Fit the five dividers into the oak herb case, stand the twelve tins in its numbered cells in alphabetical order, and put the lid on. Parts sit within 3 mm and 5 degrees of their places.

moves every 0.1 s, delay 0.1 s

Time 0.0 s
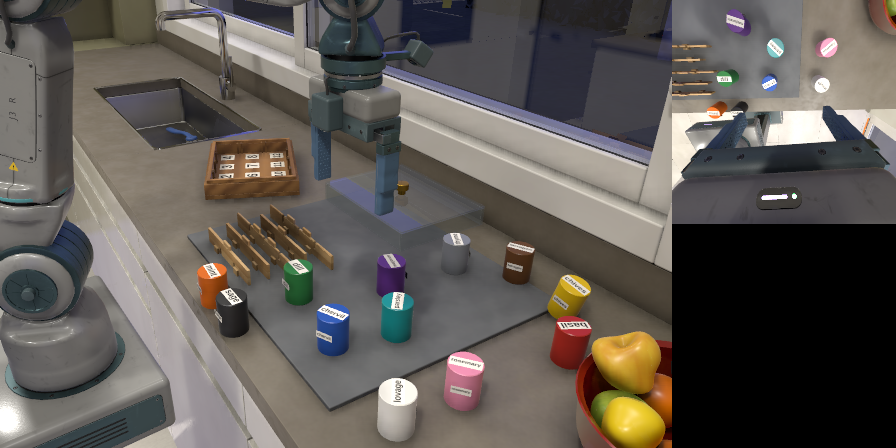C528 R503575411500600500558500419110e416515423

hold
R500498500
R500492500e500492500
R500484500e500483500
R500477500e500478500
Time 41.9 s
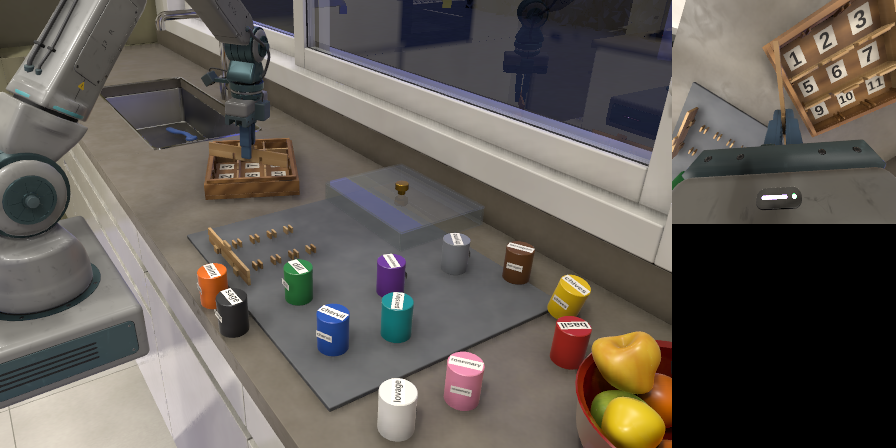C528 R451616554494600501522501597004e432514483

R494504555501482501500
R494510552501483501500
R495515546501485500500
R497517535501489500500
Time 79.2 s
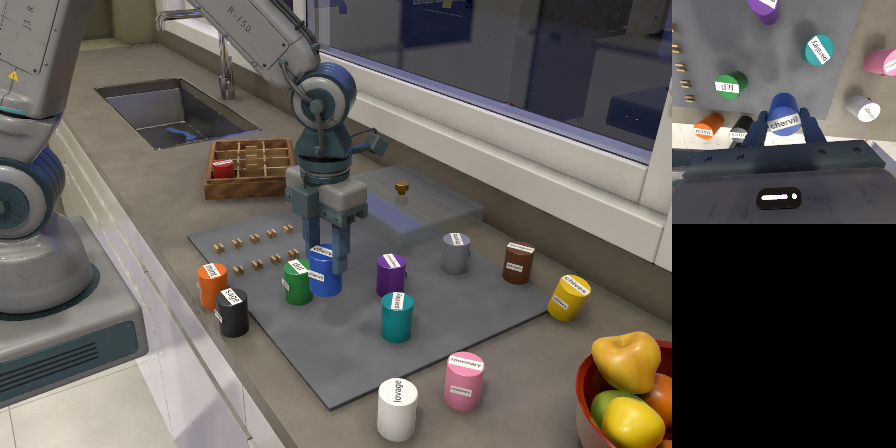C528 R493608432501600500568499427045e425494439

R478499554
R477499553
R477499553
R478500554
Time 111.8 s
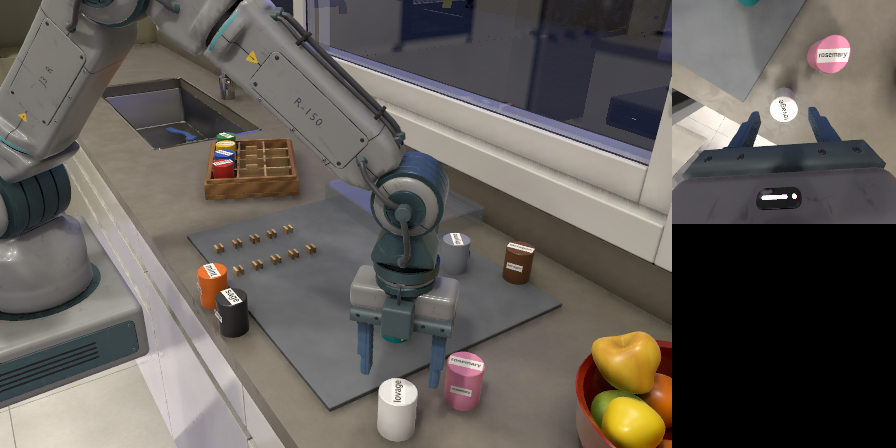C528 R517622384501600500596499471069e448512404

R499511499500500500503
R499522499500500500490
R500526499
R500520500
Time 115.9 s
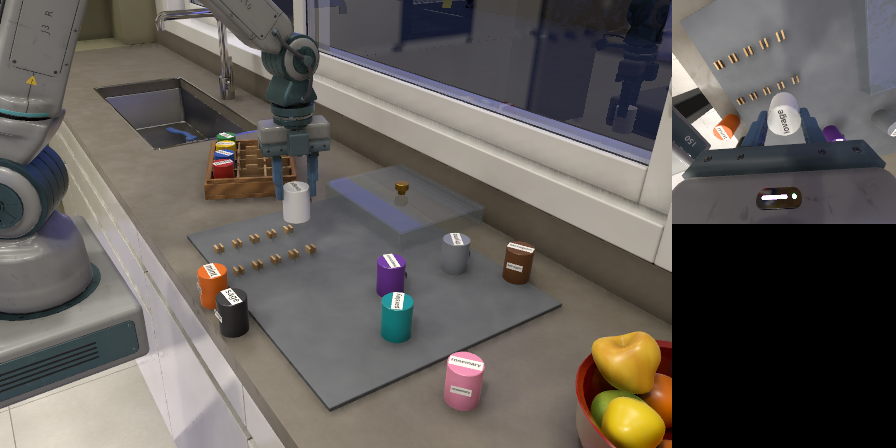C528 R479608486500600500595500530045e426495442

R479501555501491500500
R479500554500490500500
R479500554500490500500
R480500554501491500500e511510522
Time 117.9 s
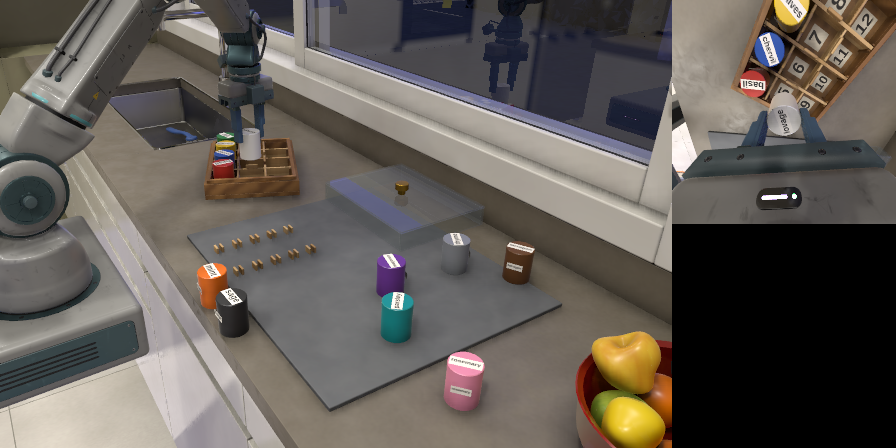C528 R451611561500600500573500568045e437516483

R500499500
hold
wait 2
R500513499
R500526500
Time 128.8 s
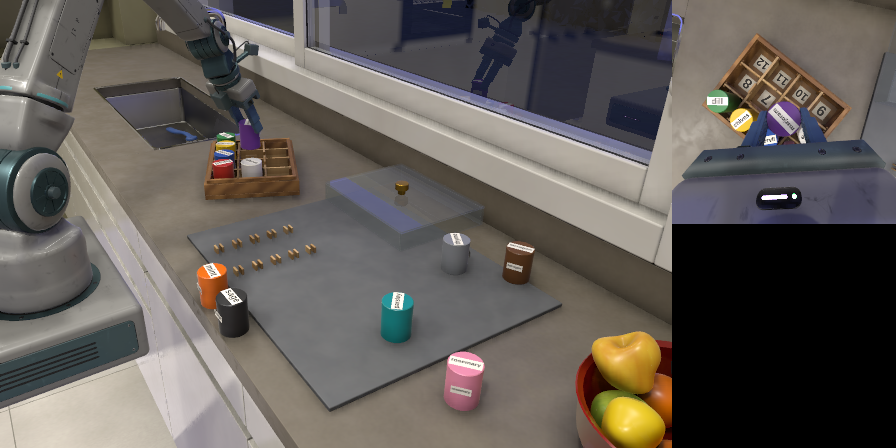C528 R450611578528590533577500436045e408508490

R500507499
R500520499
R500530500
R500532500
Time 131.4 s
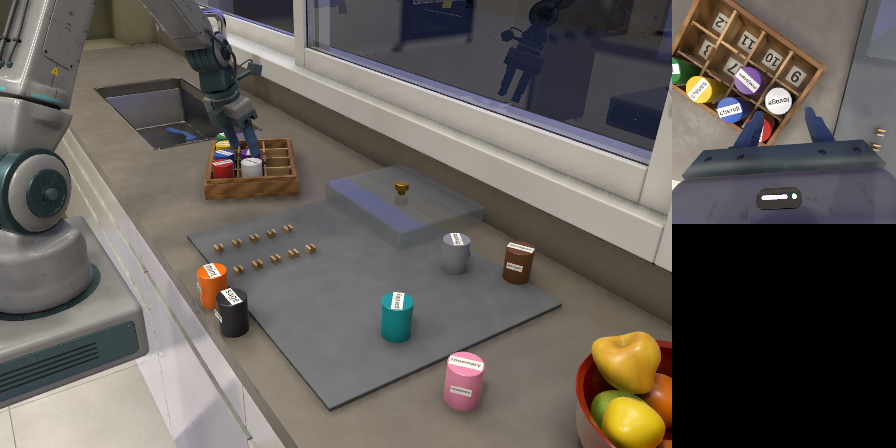C528 R449616550520596520571500430059e410501477

R500501440493505508500
R500501441493505508504
R500502442493506508500
R500502442492506508500
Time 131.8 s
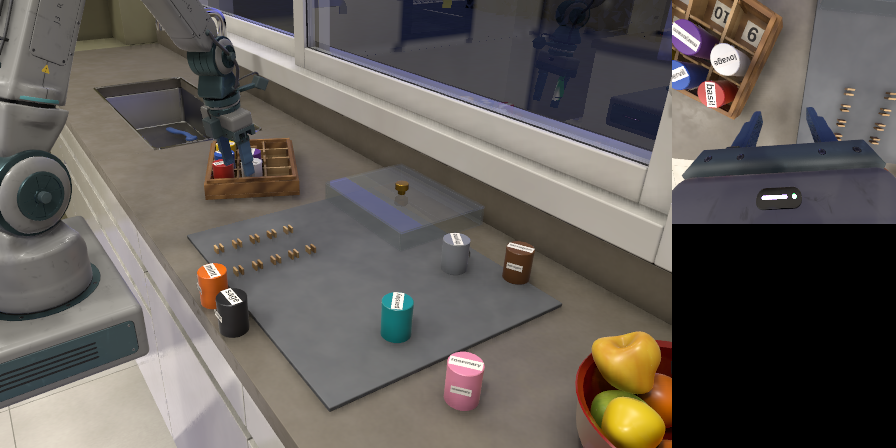C528 R449617525510599510566500425063e412495465

R500501442493505508500
R500501442493505508503
R500501442493505508500
R500501442494505508500
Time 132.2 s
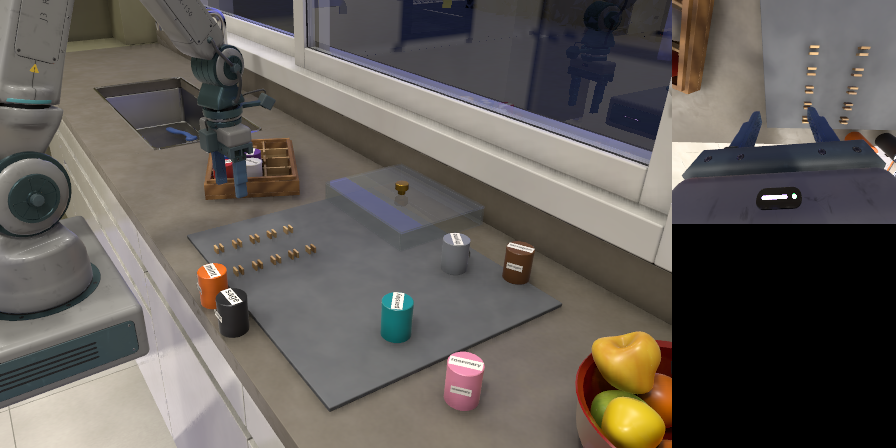C528 R449617501499600499560500420066e411492456

R500501442494505508500
R500500442494506509503
R499501443494505509500
R500503444494505508500
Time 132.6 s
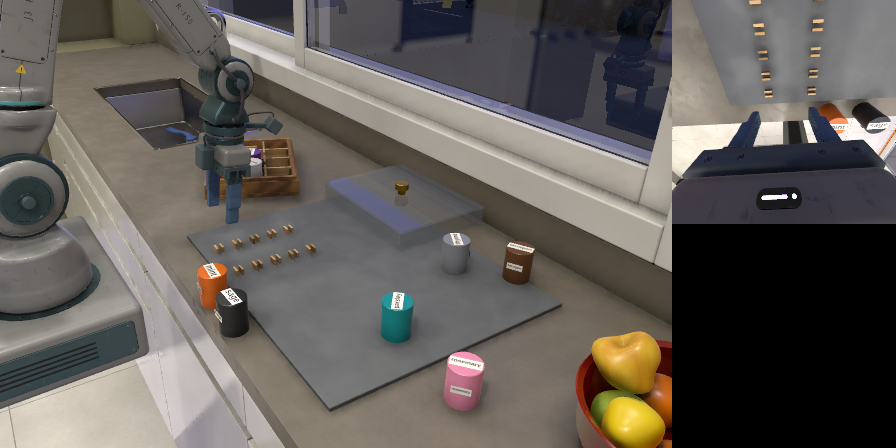C528 R449617476486599492553501415069e412491448

R500506447494505508500
R500508455495504507500
R500509466497503505500
R500507479498502503500
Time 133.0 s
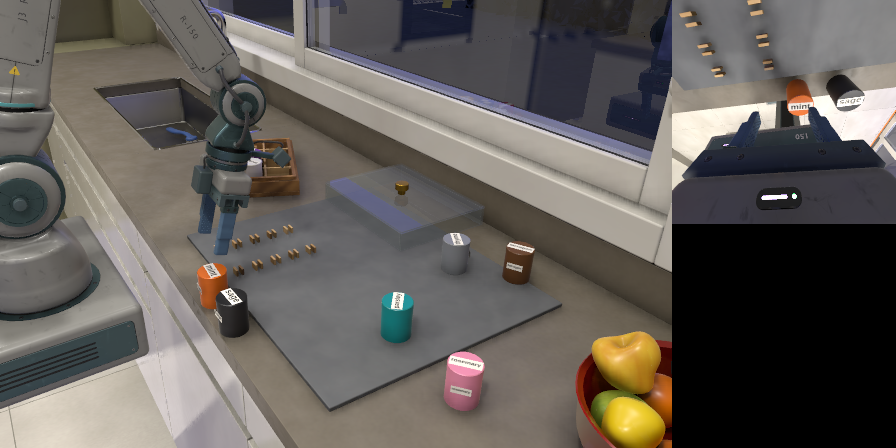C528 R448620455475596487548501412069e416492446

hold
hold
R500500500
hold
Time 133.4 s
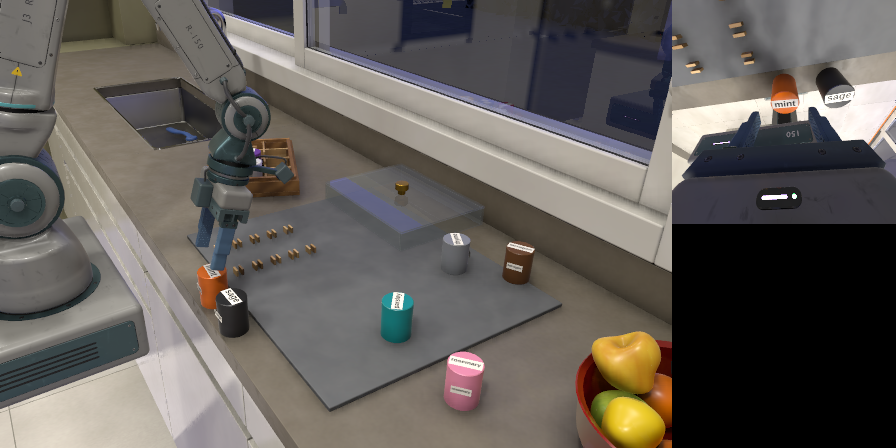C528 R448621452473595486547500411069e417492446

hold
R501512499500500500503
R501523498500500500490
R501525498
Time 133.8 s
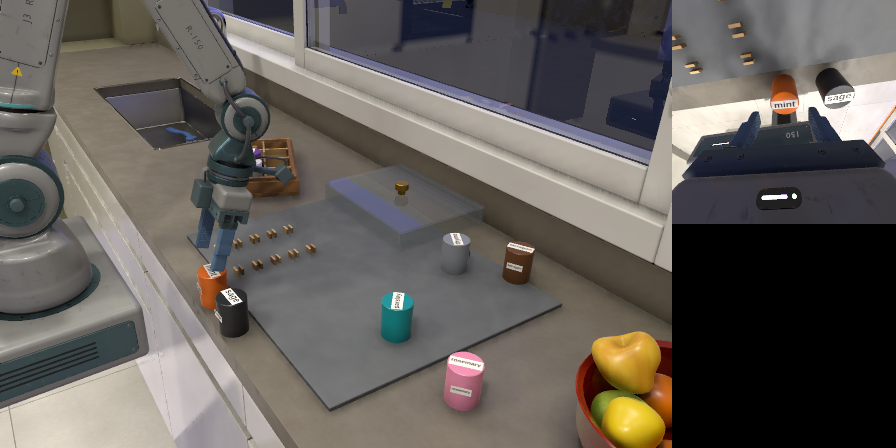C528 R448625451473595486547500412071e422494448

R500519499
R499511500
hold
R500500500
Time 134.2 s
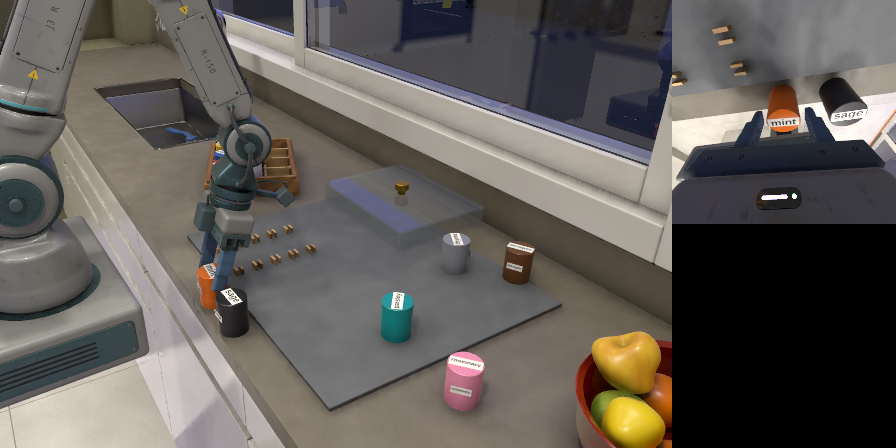C528 R449632451473595486547500411059e427497451

R500499500500500500476
hold
R500500500
hold
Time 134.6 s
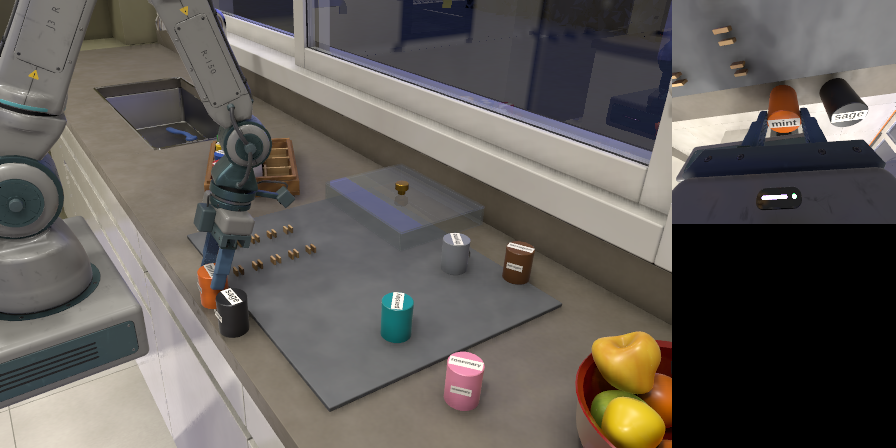C528 R449632451473595486547500411045e427497451

R500498500
R500489500
R500479500
R500472500
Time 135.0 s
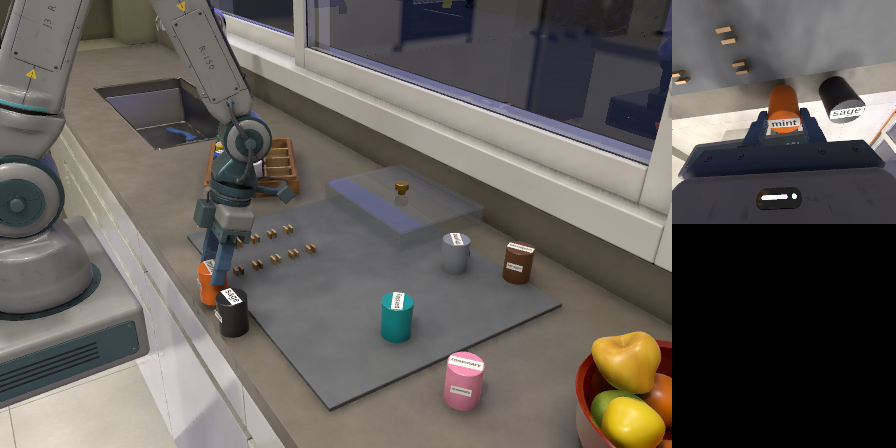C528 R449627451473595486547500412045e423494449

R500471500
R500481500
R500493500
hold
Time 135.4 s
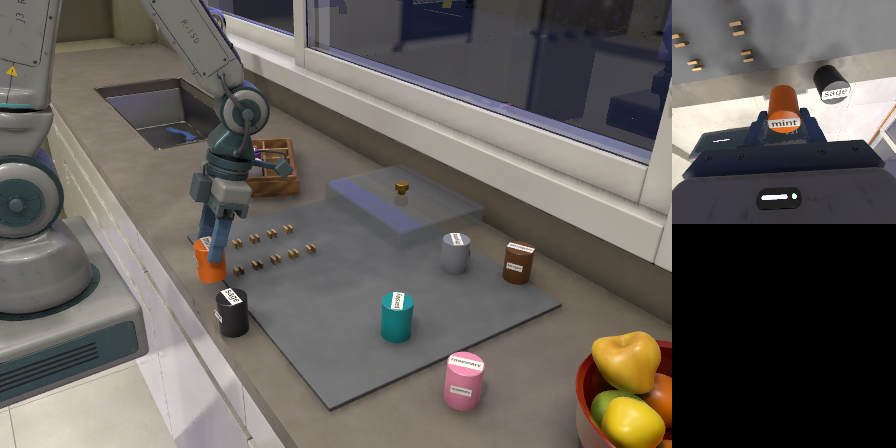C528 R448619451473595486547500411045e415491445

hold
R499482502
R499467509500502500500
R498471527500507500500
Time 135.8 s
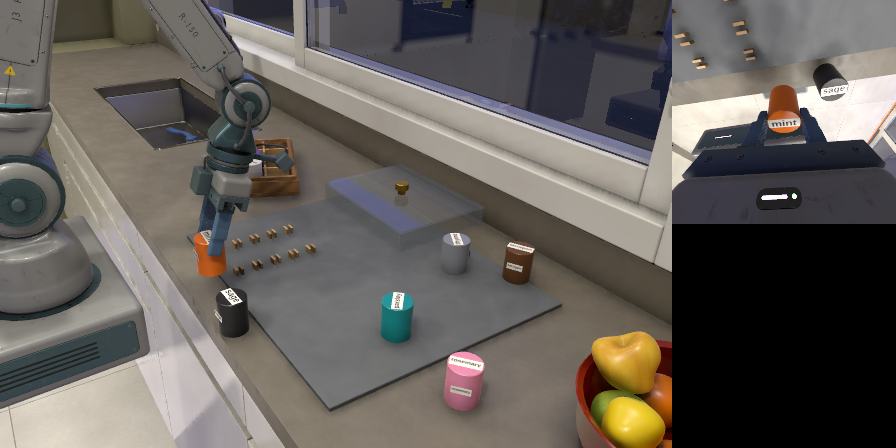C528 R448612453473595486545500411045e410490442

R498485546500511500500
R499495557500513501500
R497498559500514501500
R498500559501514500500
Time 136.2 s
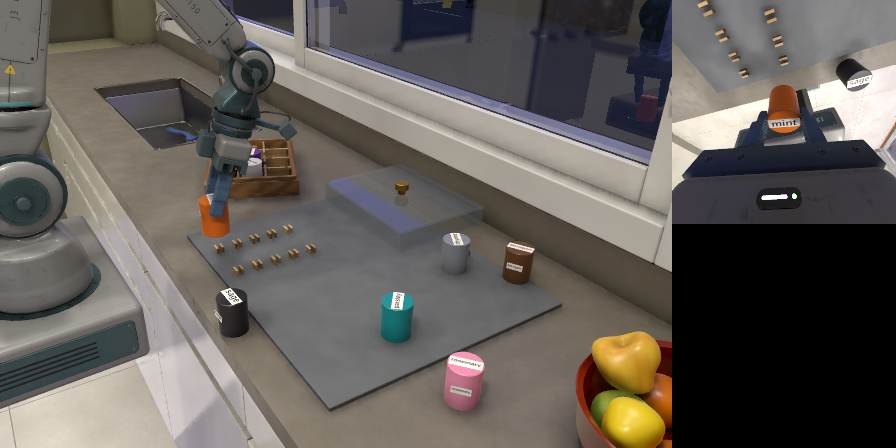C528 R448608474471595491529500404045e411491447

R499501559501514500500
R500501559501515500500
R499500559501515500500
R499500559501514500500
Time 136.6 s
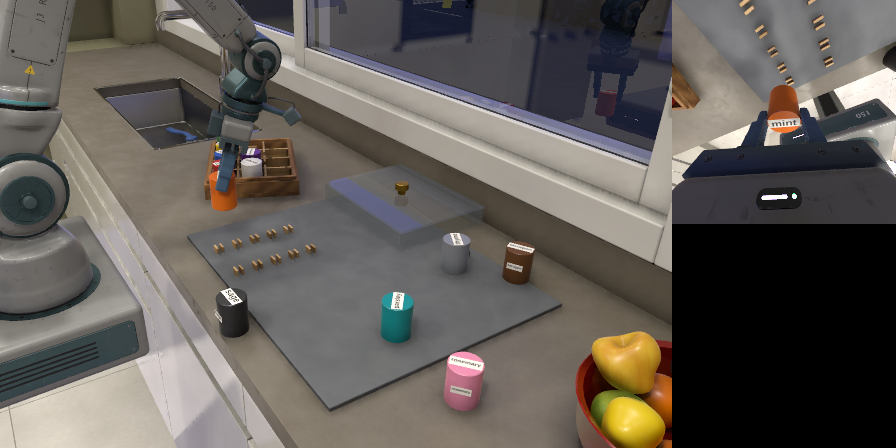C528 R447608499469595497509500400045e416494457

R500500559500514500500
R500501559500514500500
R500500559501514500500
R499500559501515500500
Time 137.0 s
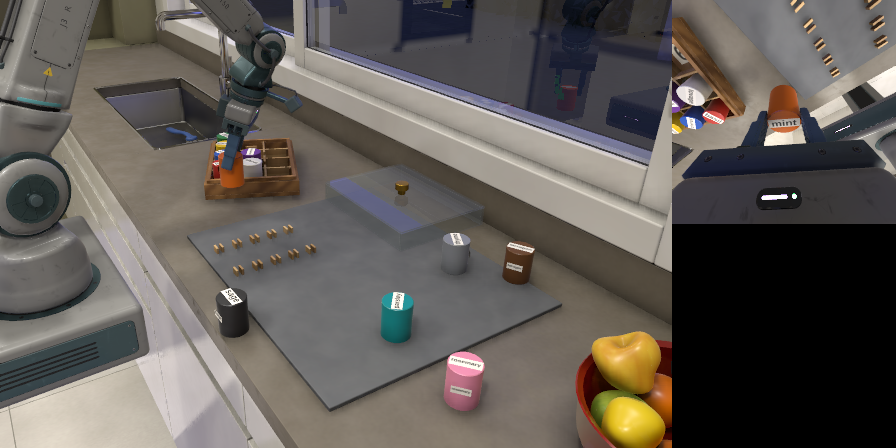C528 R447608524469595503488499401045e420499468

R500500559501515500500
R500500559501514499500
R500500559501514499500
R499501559501514500500
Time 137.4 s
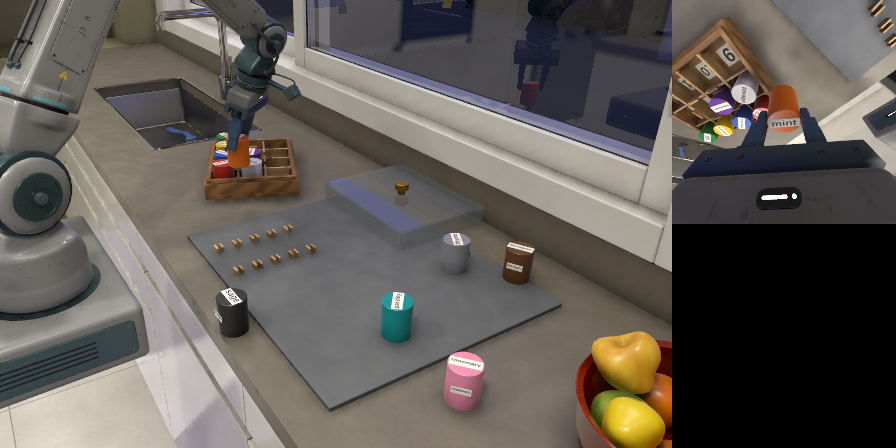C528 R447608549471595509468500405045e422506481

R500501559501514500500
R501501559501515500500
R501500558501515500500
R501503556501514500500
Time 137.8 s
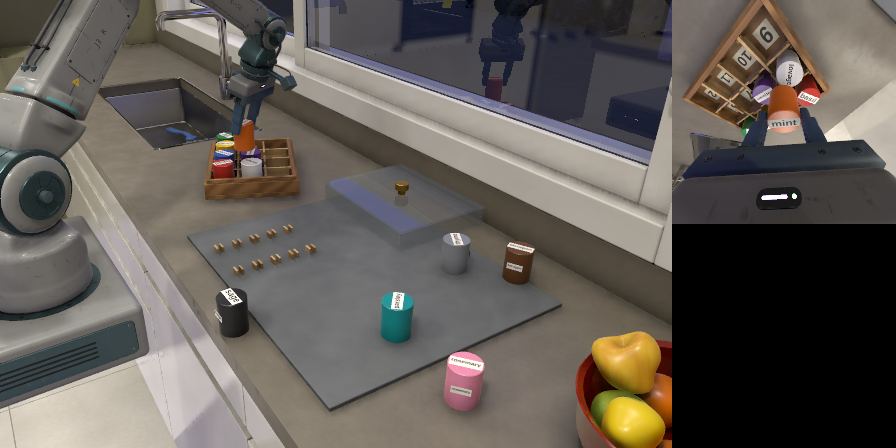C528 R447608574473595515449500414045e422517494

R501506551501512499500
R500507540500510499500
R500506529501507499500
R501504515501504500500
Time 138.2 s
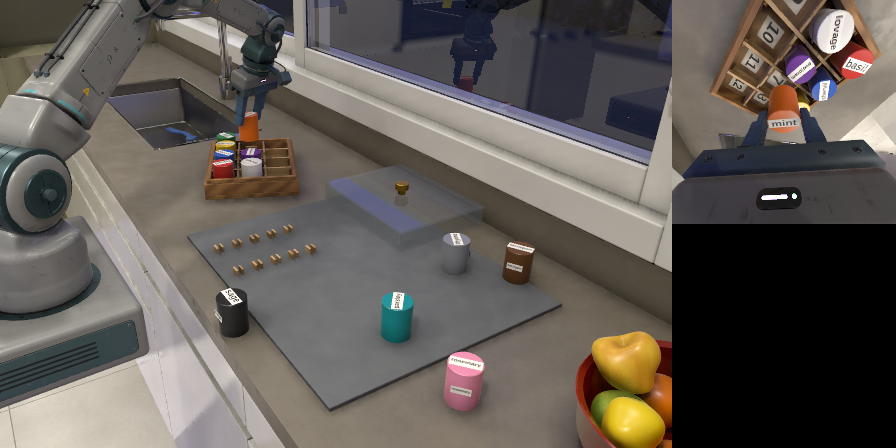C528 R446610592476595519437500422045e422529505

hold
hold
hold
R500500500
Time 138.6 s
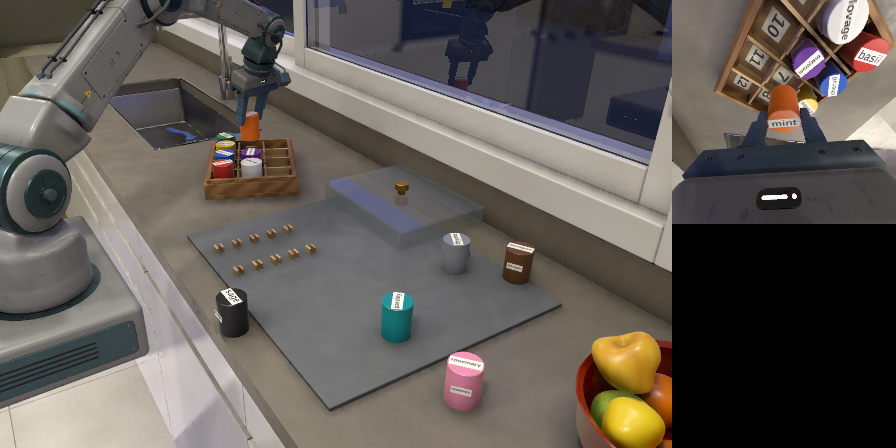C528 R447611593476595520436500423045e422530506

hold
R500507500
R500520500
R500529500
R501531500
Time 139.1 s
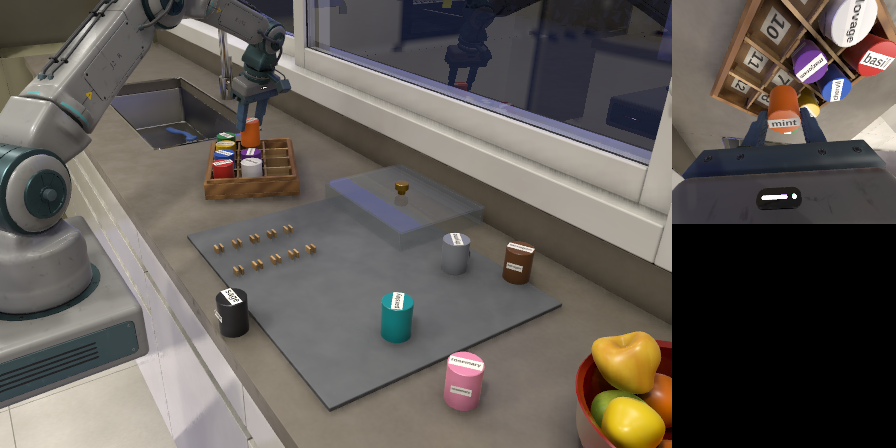C528 R446618593476595520436500423045e423533507

R501527500
R501522500
R500515500
R500509499
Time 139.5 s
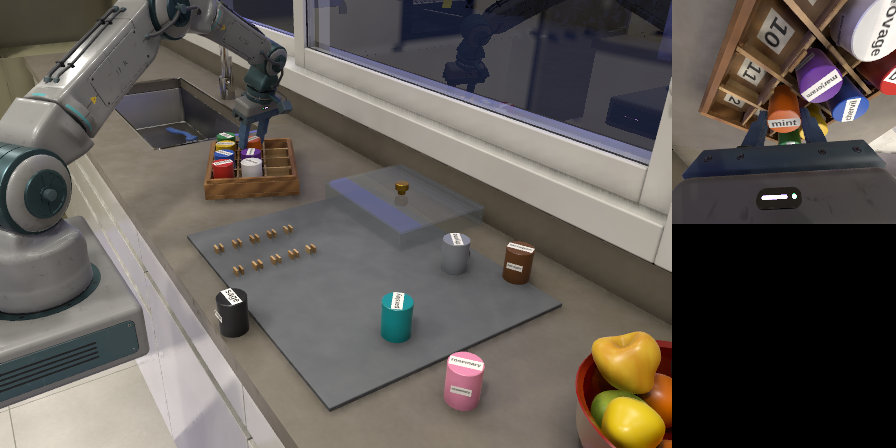C528 R447628593476595520436500423045e424537509

R500504499
hold
hold
R500501500500500500514
R500501500500500500510
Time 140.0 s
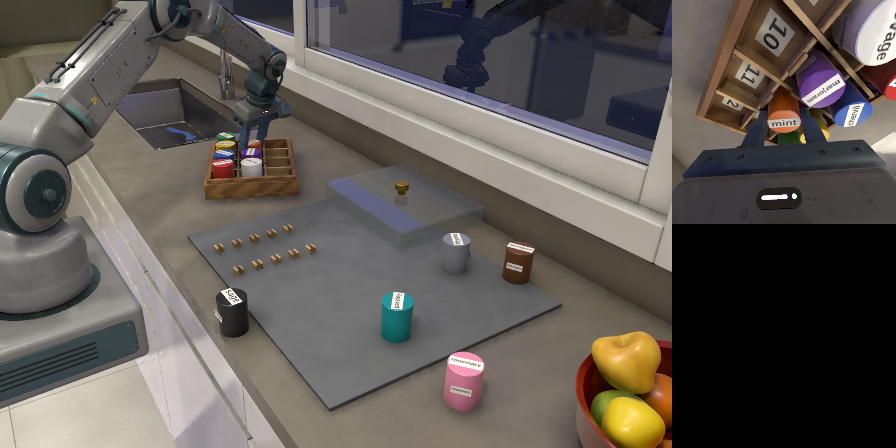C528 R447629593476595520436501423045e424537509

hold
R500500500
R500490499
R500473499
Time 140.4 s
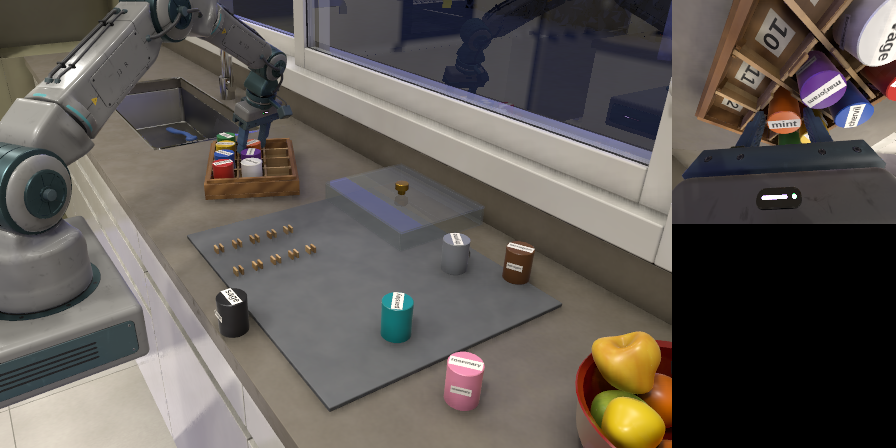C528 R447629593476595520436500423055e424536509

R505466489499499499500
R512472472498497498500
R519484458498495497505
R522493451498494497500
